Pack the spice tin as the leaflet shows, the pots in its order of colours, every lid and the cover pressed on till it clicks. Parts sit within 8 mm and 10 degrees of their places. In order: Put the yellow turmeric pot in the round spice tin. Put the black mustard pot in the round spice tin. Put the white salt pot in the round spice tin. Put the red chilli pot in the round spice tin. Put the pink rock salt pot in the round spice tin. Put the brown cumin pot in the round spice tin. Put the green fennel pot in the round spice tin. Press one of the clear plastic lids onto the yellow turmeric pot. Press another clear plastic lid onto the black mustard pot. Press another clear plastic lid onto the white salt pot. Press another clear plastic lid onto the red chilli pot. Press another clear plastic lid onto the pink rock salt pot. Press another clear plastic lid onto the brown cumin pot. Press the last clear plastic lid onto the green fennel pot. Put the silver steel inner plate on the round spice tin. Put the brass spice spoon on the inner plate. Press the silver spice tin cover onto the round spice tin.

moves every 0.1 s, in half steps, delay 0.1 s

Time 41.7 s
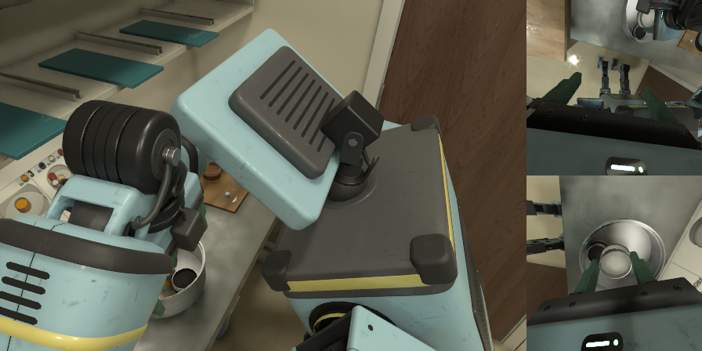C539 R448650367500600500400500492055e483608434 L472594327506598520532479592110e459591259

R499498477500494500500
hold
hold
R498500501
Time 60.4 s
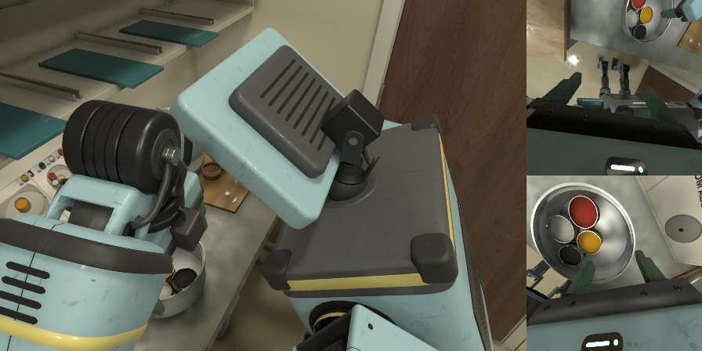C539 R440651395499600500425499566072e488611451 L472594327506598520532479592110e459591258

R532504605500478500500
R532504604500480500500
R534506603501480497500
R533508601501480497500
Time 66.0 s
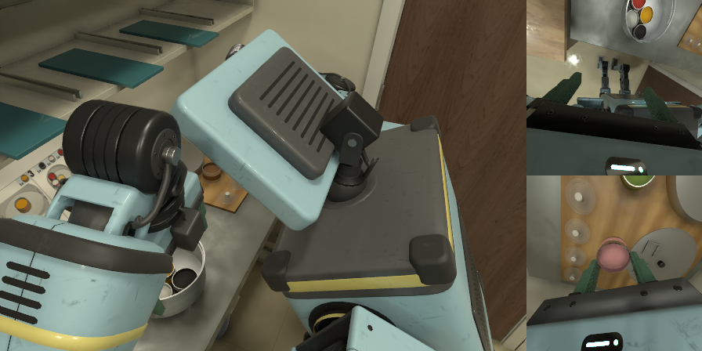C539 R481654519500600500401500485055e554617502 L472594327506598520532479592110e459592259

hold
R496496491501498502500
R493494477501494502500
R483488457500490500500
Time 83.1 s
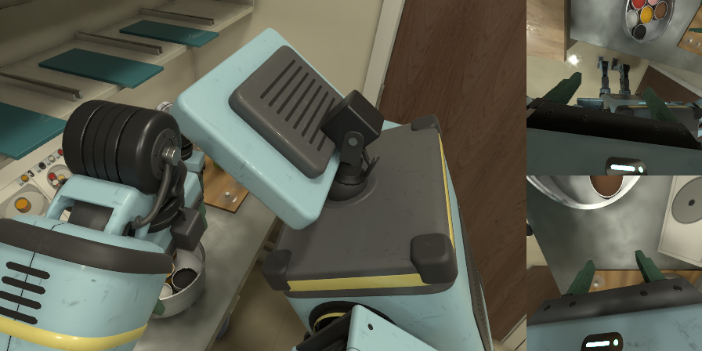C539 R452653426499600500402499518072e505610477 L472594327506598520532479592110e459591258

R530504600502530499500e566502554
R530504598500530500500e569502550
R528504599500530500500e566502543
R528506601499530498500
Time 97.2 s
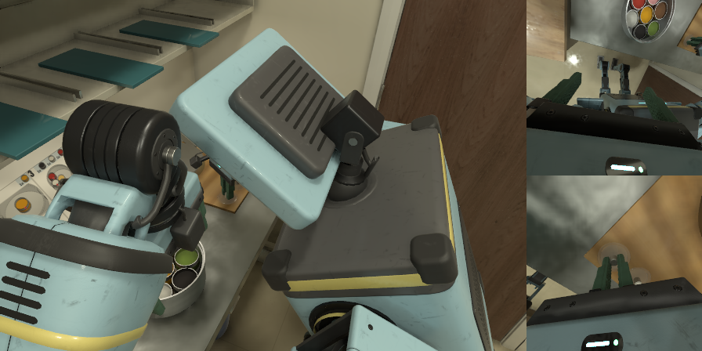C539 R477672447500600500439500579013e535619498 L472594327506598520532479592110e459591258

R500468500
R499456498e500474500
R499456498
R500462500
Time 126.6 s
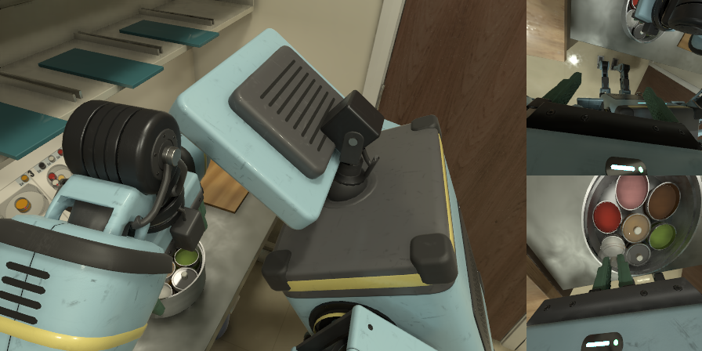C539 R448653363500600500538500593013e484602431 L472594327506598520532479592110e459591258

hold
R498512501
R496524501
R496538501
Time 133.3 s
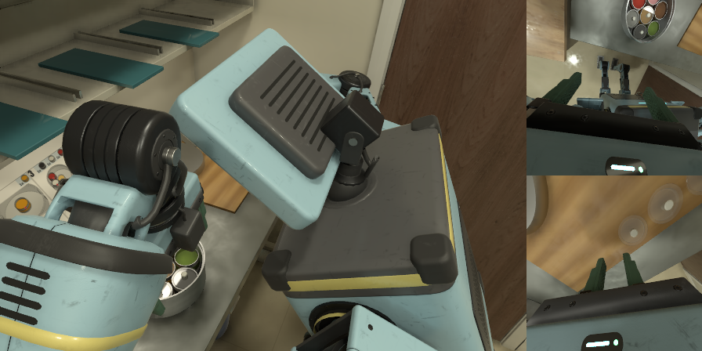C539 R492661483499600499576501565032e565614503 L473594327506598520532479592110e459592258

R517524554502508499500
R510522531
R502516512500502500500
R500510504
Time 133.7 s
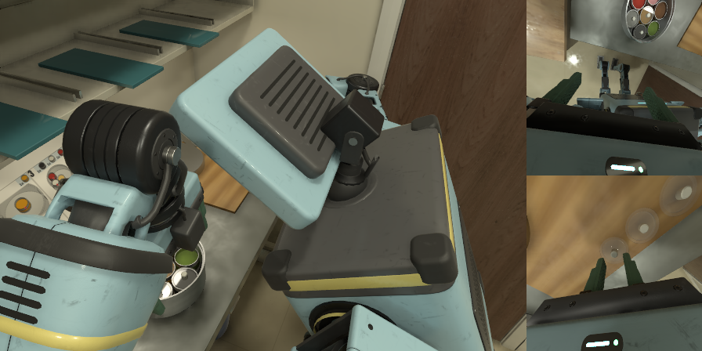C539 R495666493500600500579500561032e572616503 L472594327506598520532479592110e459591258

R500504500
hold
R500500500
hold
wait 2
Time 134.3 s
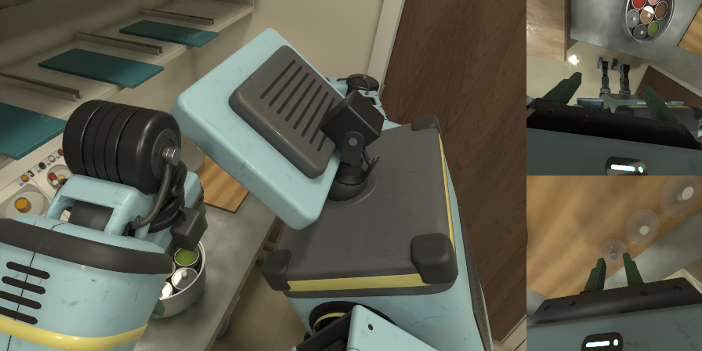C539 R495667493499600500579500561032e572616503 L472594327506598520532479592110e459591258

R500506500
R500514500
R498522501
R497526499
R497520499
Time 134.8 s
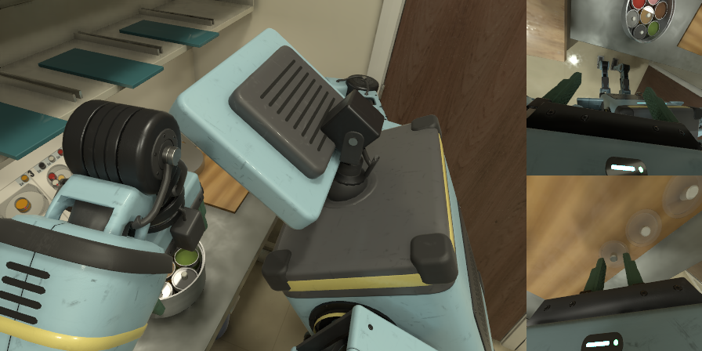C539 R495670493499600500579500561032e572617503 L473594327506598520532479592110e459591258

R498512501
hold
hold
R500500500500500500475
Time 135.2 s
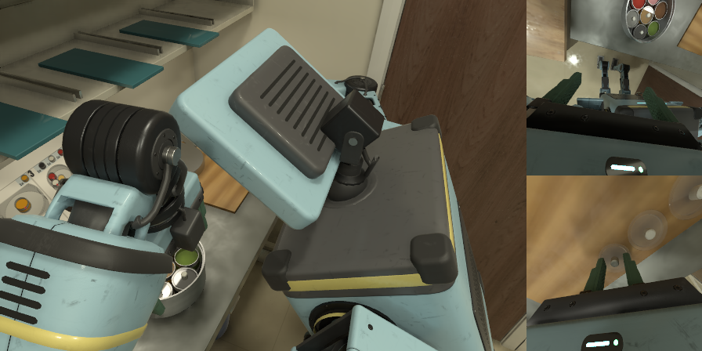C539 R495673494500600500579500561032e572617503 L472594327506598520532479592110e459591258

hold
hold
hold
hold
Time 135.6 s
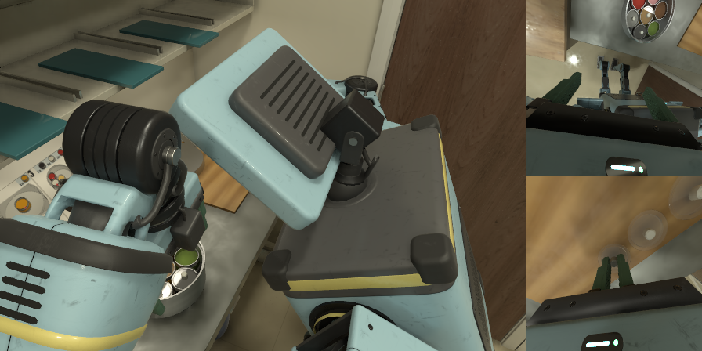C539 R495673494500600500579500561013e572617503 L472594327506598520532479592110e459591258

hold
R500494500
R500484500
R500468500
R500458500
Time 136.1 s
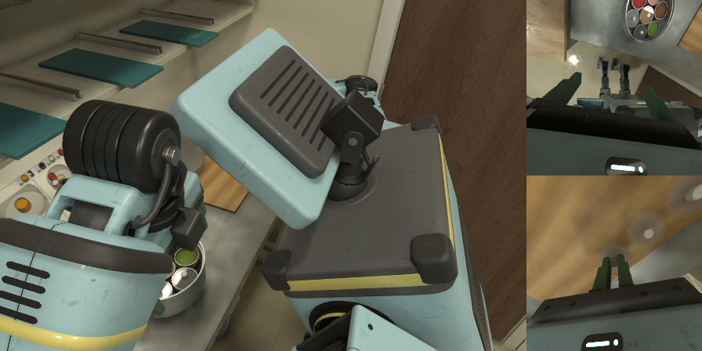C539 R495670494500600500579500561013e572617503 L472594327506598520532479592110e459591258

R499456498
R499464498
R499474498
R500484500
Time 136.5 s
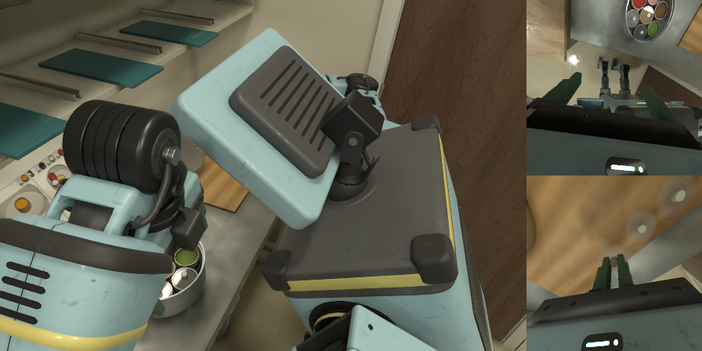C539 R495662493499600500579501561013e571616503 L472594327506598520532479592110e459591258

R498492501
hold
R500500500
hold
R500500500
R495496491
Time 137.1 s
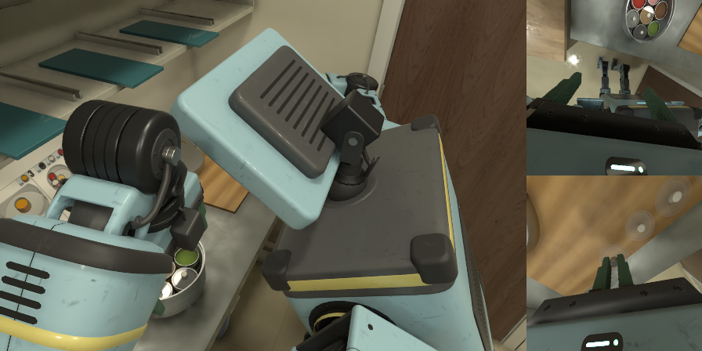C539 R495660493500600500579500561013e571616503 L472594327506598520532479592110e459591258

R489492478
R479486457
R467480438e452482499 Le500500500
R458476420e437476497
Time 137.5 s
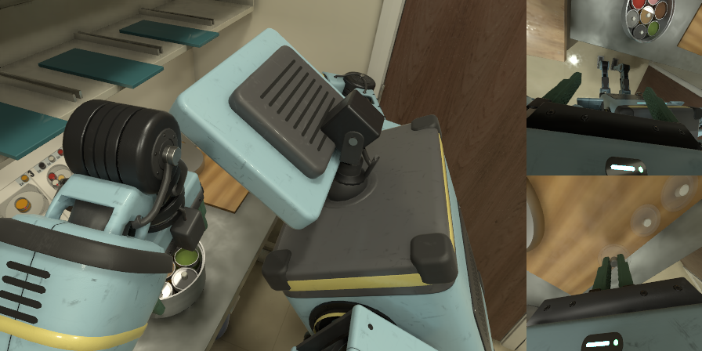C539 R492659489499600500579500561013e567615503 L473594327506598520532479592110e459591258

R451476407e424476493
R449482402e416476488
R448488400
R447494398
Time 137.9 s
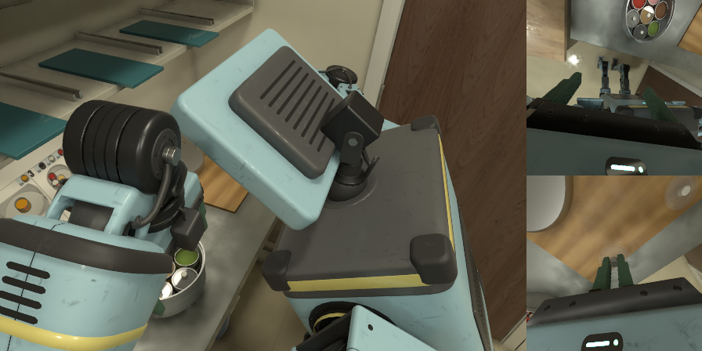C539 R482654470500600500579500561013e552610502 L472594327506598520532479592110e459591259

R447498398
R450498399
R452498399e410482456
R454500398e414480450
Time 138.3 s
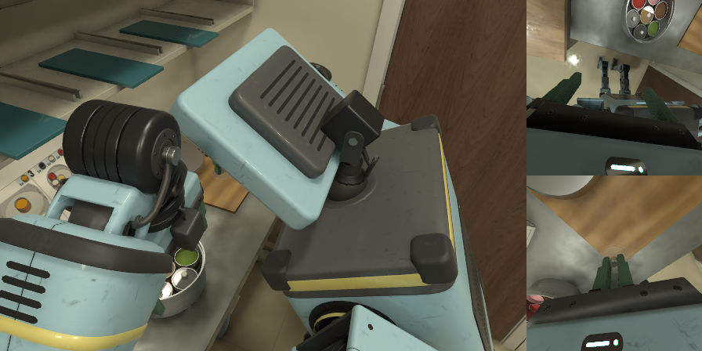C539 R470653445500600500579500561013e527605493 L472594327506598520532479592110e459591258

R453500400e416486445
R453500400e418490438
R450498399e419490429
R449498397e423492423
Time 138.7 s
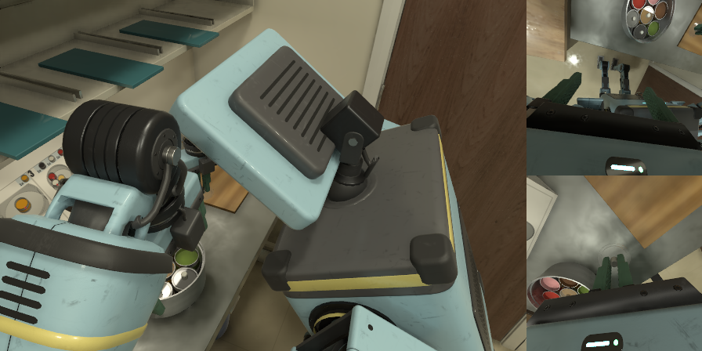C539 R461653426500600500579500561013e513603483 L472594327506598520532479592110e459591259

R447498398e429492418
R446500401e433494410
R446500399e440494405
R447500396
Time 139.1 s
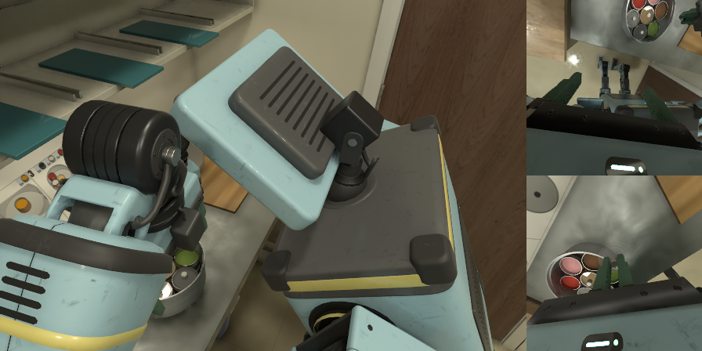C539 R450653404500600500579500561013e497601465 L472594327506598520532479592110e459591259

R447502398
R450500406
R454500415
R462500429
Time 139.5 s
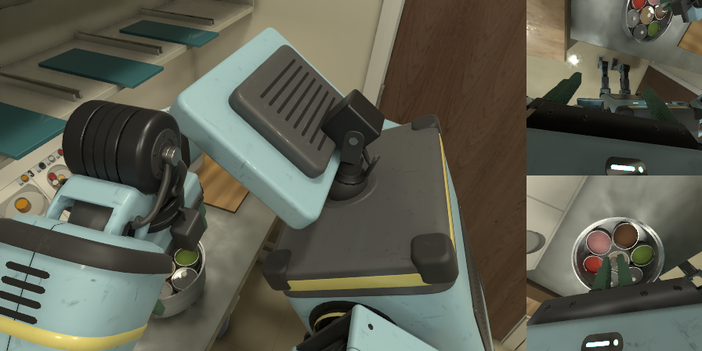C539 R439653383500600500579500561013e486602443 L472594327506598520532479592110e459591258

R471500447
R482500466
R490500480e499494475
hold
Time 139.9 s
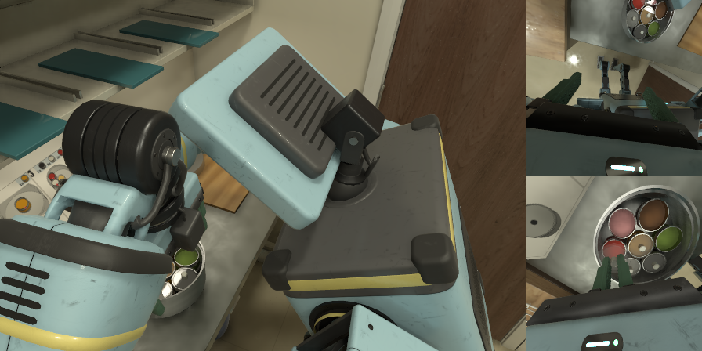C539 R432653370500600500579500561013e483603428 L472594327506598520532479592110e459591258

R499500498
hold
hold
hold
R504510500
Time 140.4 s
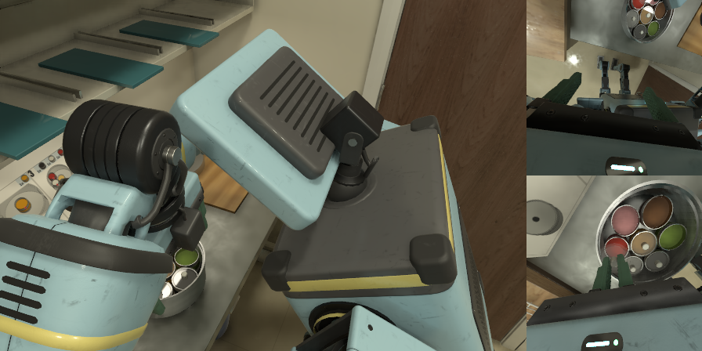C539 R432653369499600500579501561013e483602427 L473594327506598520532479592110e459592259

R508522499
R508536499
R506544500
R504538500
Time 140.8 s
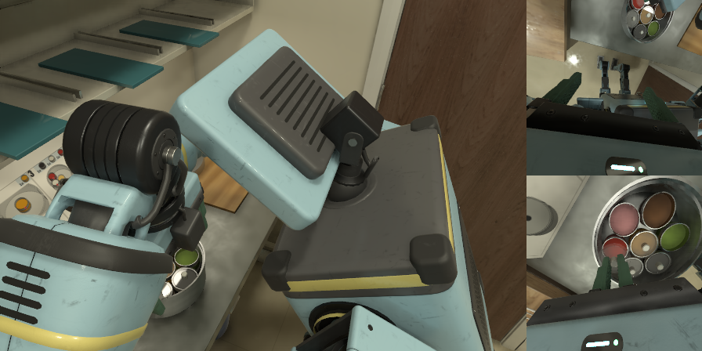C539 R433657369499600500579500561013e483605428 L473594327506598520532479592110e459592259

R503524501
R500510500
R500504500
R500502500
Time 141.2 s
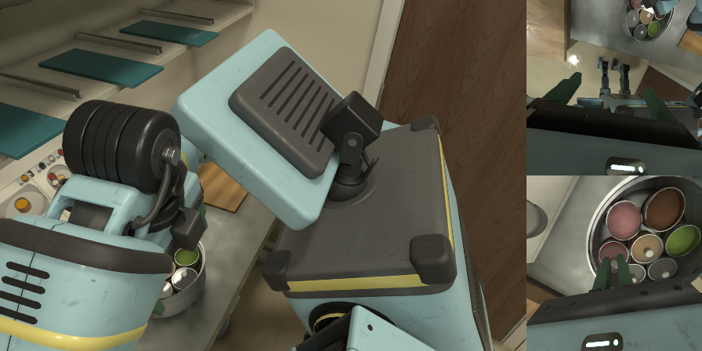C539 R434663369499600500579500561013e483608429 L472594327506598520532479592110e459592259

hold
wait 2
R498502501
R496506501
R498508501
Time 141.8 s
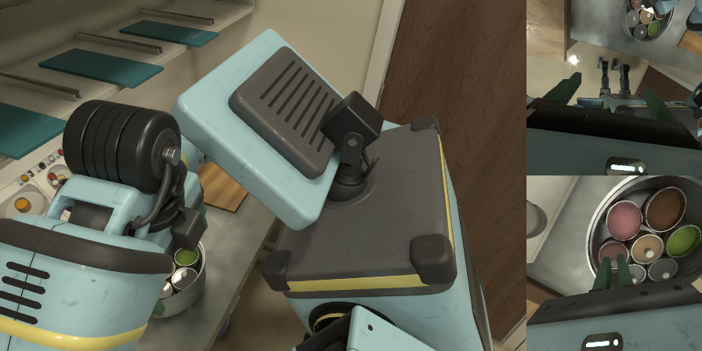C539 R433664369499600500579500561013e483608429 L473594327506598520532479592110e459592259

R500510500
R500512500
R500514500
hold
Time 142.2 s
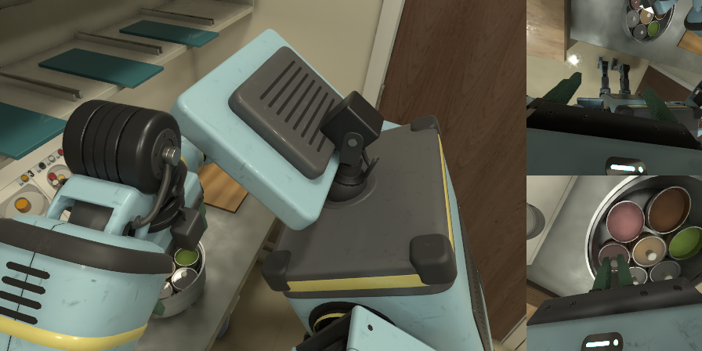C539 R433666369500600500579500561013e482609429 L473594327506598520532479592110e459592259

hold
R500498500
R500488500
R500484500
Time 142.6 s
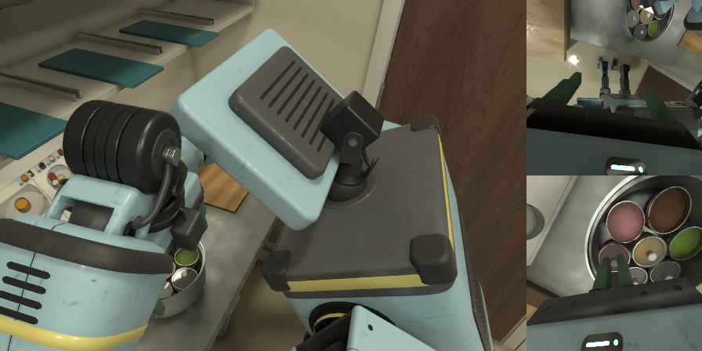C539 R433665369500600500579500561013e482609429 L472594327506598520532479592110e459592259

R500488500
hold
hold
hold
R499506498
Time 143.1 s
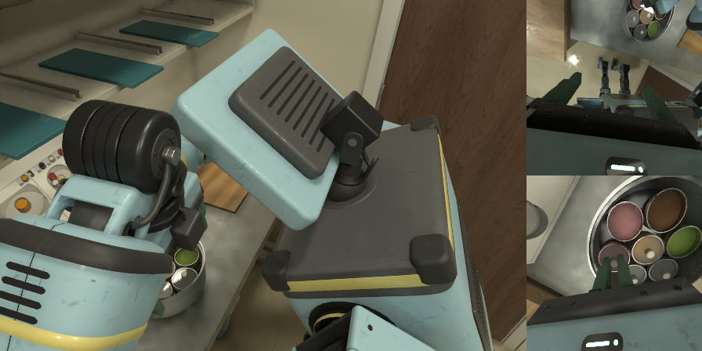C539 R433663369500600500579500561013e482608429 L472594327506598520532479592110e459592259

R499514498
R499514498
R500508500500500500515
R500502500500500500513
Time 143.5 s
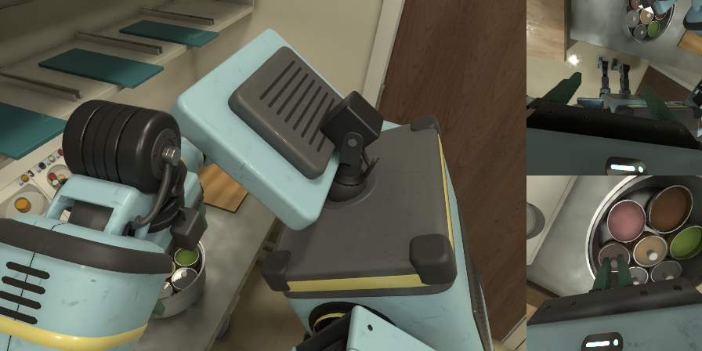C539 R433666369500600500579500561013e482610429 L472594327506598520532479592110e459592259

hold
hold
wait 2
R500490500e502486499
R500476500
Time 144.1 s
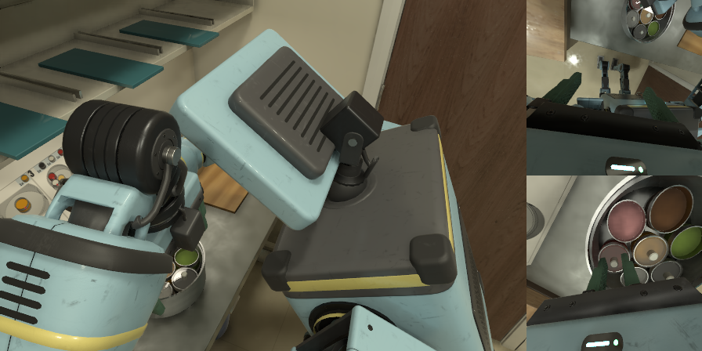C539 R433665369500600500579500561026e482609429 L472594327506598520532479592110e459592259

R500462500
R503458501500500500506
R506464510
R512476521
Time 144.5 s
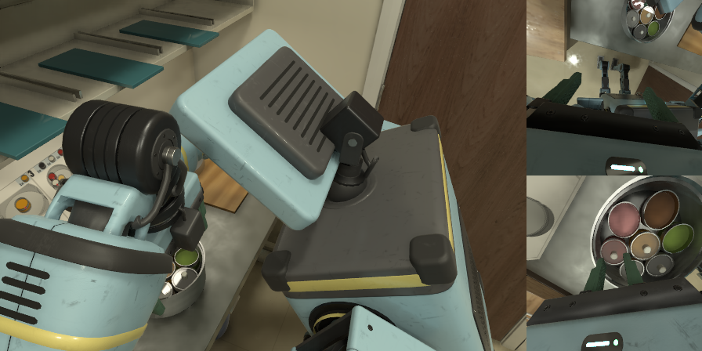C539 R433658369499600500579501561032e483605428 L472594327506598520532479592110e459592259

R521484543
R531490563
R539496584e525490591
R544502592e534490598
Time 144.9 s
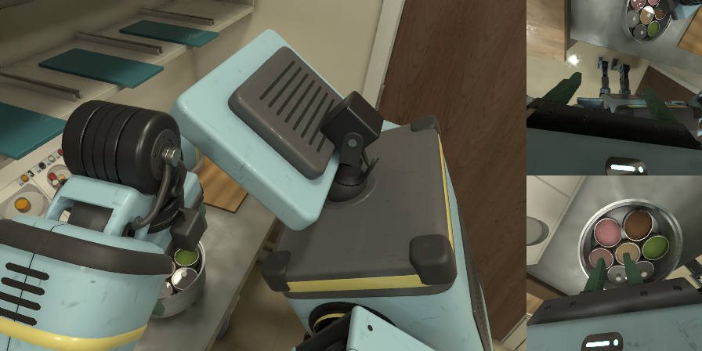C539 R439655380499600500579501561032e485603439 L472594327506598520532479592110e459592259

R546504596
R547508598
R547506598
R547506600
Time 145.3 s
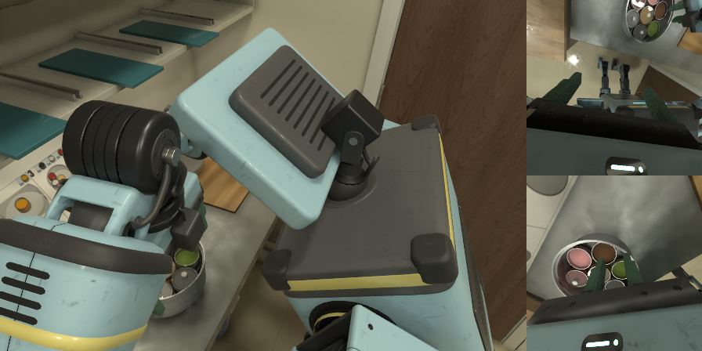C539 R448656401499600500579501561032e494603460 L472594327506598520532479592110e459591258

R547506600e564502582
R547506600
R547506600
R547506600
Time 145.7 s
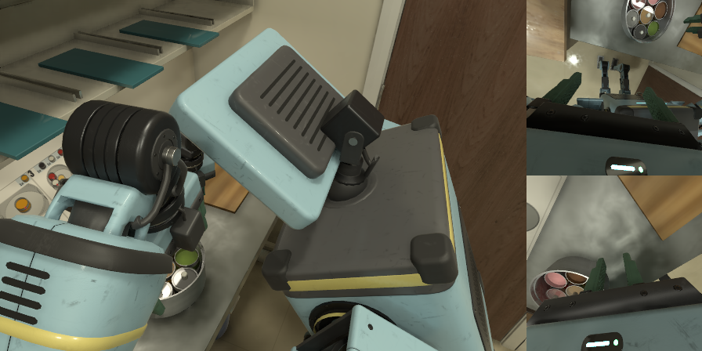C539 R459657422499600500579501561032e508604478 L472594327506598520532479592110e459591258

R547506598
R547504598e583510553
R547506600e587508548
R546506600e589512542
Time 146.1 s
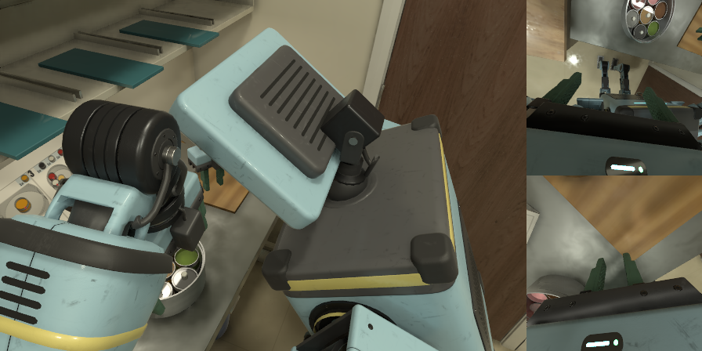C539 R469658443499600500579501561032e525607492 L472594327506598520532479592110e459591258

R547508598e587516535
R549506597e586514527
R549506597e586514522
R551506598e586514516
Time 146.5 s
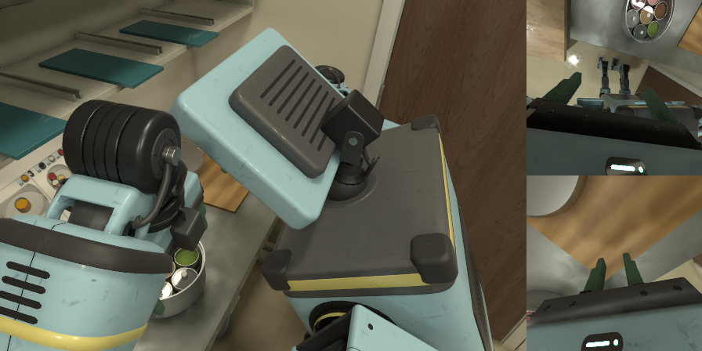C539 R479660464499600500579501561032e545610500 L472594327506598520532479592110e459591258

R549502597
R547502598
R545502598
R547504598
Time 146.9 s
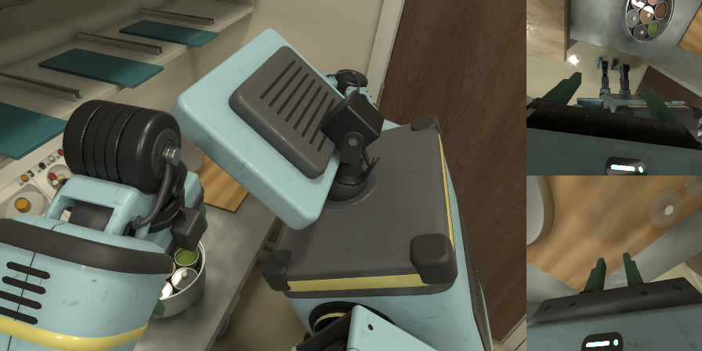C539 R489660485499600499579501561032e563613503 L473594327506598520532479592110e459592258

R544508590
R543516582
R532522565
R523524547
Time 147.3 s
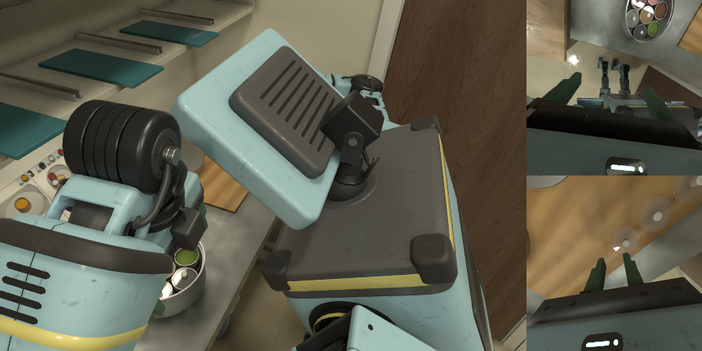C539 R499663504499600499579501561032e575616503 L473594327506598520532479592110e459592258

R513522527
R504516511
R501510502
hold
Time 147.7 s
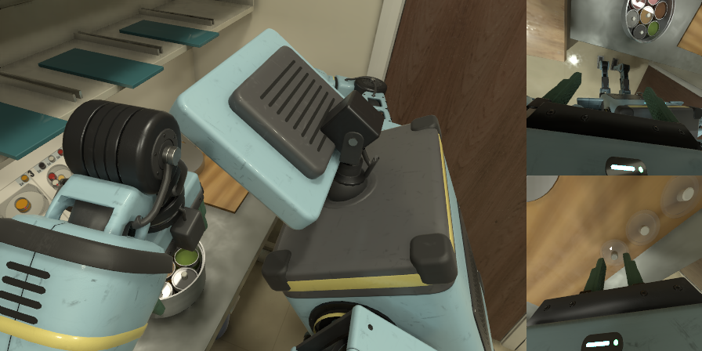C539 R501667509500600500579501561032e578618502 L473594327506598520532479592110e459592258

hold
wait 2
R500506500
R500512500
R502520499
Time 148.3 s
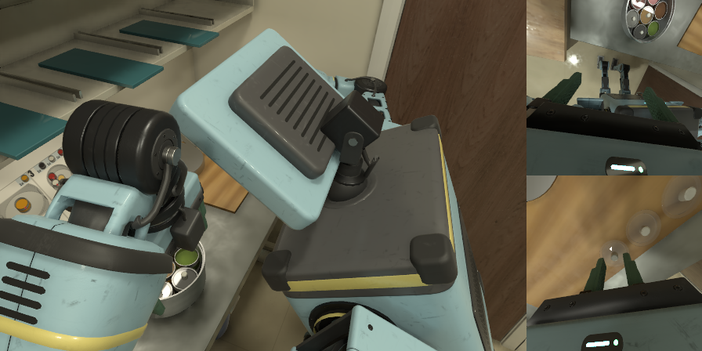C539 R501668509500600500579500561032e578618502 L472594327506598520532479592110e459591259

R502522499
R500518500
R500512500
R498506501
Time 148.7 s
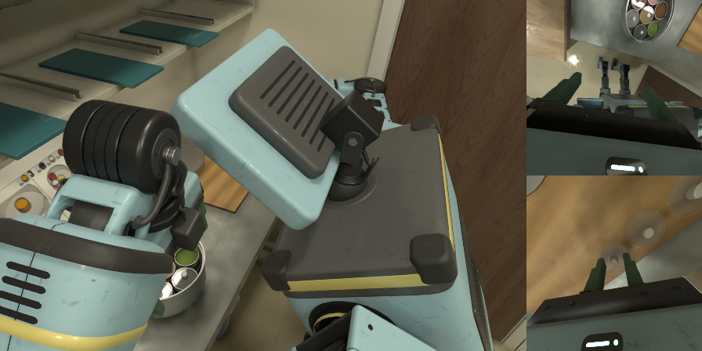C539 R501672509500600500579500561032e578618502 L472594327506598520532479592110e459592259

hold
hold
R500500500500500500475
hold
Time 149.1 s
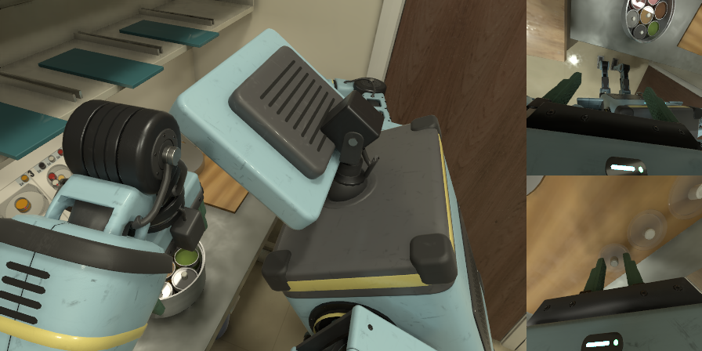C539 R501673509500600500579500561032e578618502 L472594327506598520532479592110e459592259

hold
hold
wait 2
R500492500
R500482500
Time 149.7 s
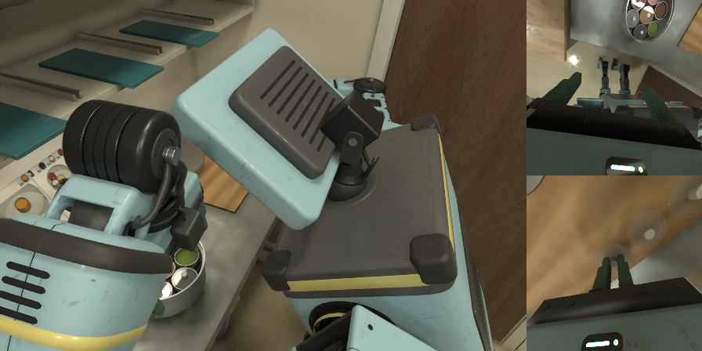C539 R501673509500600500579500561013e578618502 L472594327506598520532479592110e459592259

R500468500
R501458502
R500458500
R500464500
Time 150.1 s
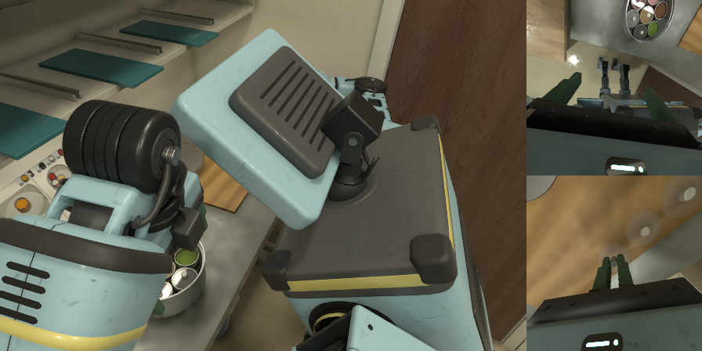C539 R501666509499600500579500561013e578618502 L472594327506598520532479592110e459592259

R500472500
R500482500
R500492500
hold
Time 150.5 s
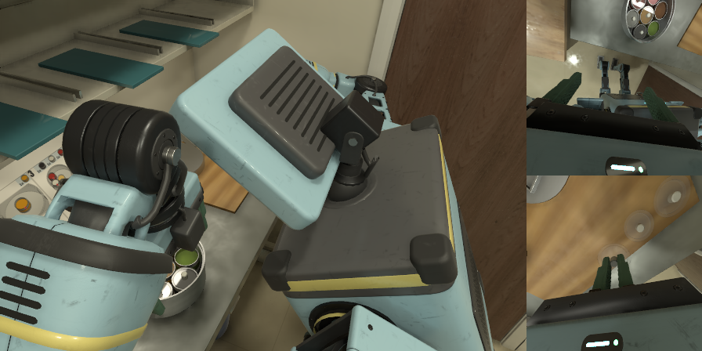C539 R501660509500600500579500561013e577617502 L472594327506598520532479592110e459592258

hold
R495498491
R488494481
R478486461
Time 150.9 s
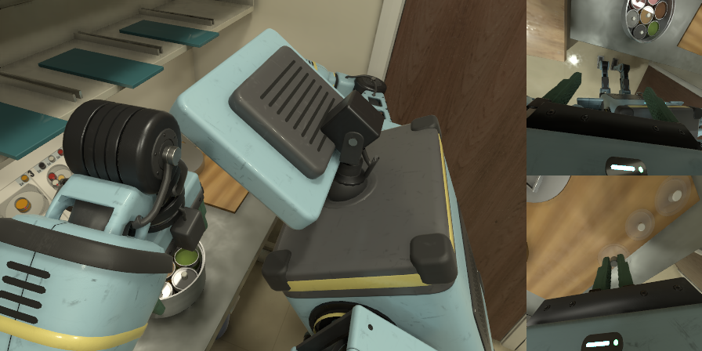C539 R500660508500600500579500561013e577617502 L473594327506598520532479592110e459592259

R469480441e467484502 Le500500500
R458476424
R450474414
R447480409
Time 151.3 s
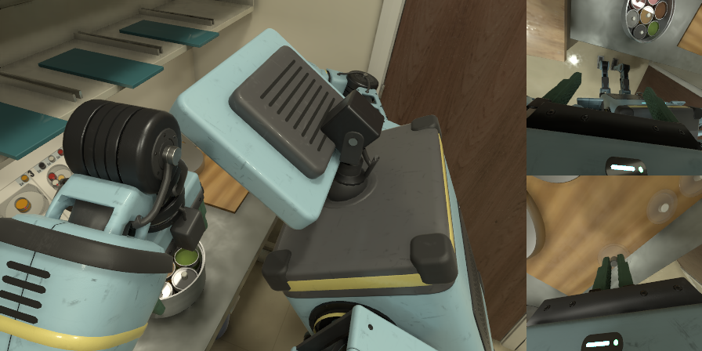C539 R492655492500600500579500561013e567613503 L473594327506598520532479592110e459591259

R445484408
R447492407e424480491
R448496404e422478487
R448500406e420478482
